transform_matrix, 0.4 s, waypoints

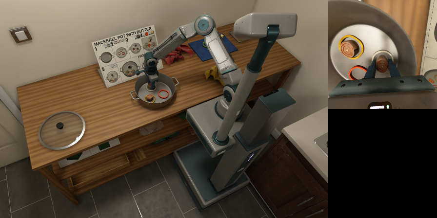R 472 306 36, 0 0 -100, 100 1 0, 34. Base. Camera -474 727 1207, 51 -28 -81, -44 -90 3
matrix: -0.009 1.000 -0.001 0.472 1.000 0.009 -0.002 0.306 -0.002 -0.001 -1.000 0.036; gripper: 0.034
base: 0.000 0.000 0.000

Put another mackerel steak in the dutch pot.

matrix: -0.009 1.000 -0.001 0.473 1.000 0.009 -0.002 0.305 -0.002 -0.001 -1.000 0.031; gripper: 0.033
